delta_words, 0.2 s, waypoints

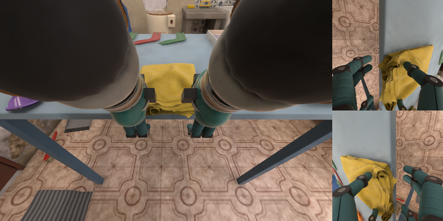R 70 206 205, 0 82 58, 0 58 -82, 69, tips 0 -44 146, 12 42 147, -12 42 147. L -58 207 206, 0 82 57, 0 -57 82, 70, tips 0 44 146, 12 -42 146, -12 -43 147. Base. Head 0 46. Camera 221, 0 72 70, 100 0 0

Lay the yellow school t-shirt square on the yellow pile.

R down 10 away 1 tipaway 3 open 1t500500500i500500500m500501500 L down 10 tipaway 3 open 1t500500500i500500500m500500500 B501500500
